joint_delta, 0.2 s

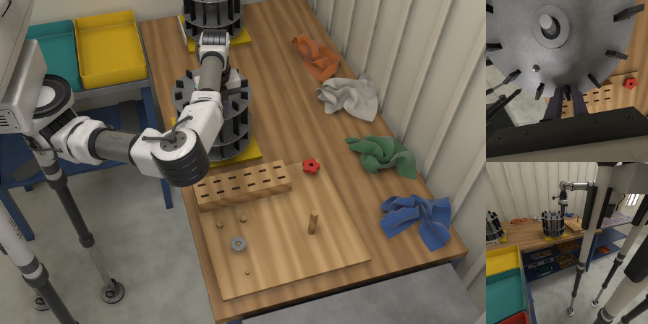R joints 37 105 -85 121 -75 87 -19, 612 173 1029, 0 0 -100, 97 23 0, 18. Torso joints 687. Base. Camera 615 -806 1987, 4 64 -77, 100 -7 0

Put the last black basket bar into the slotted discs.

R498500498499500501500506 B500500500
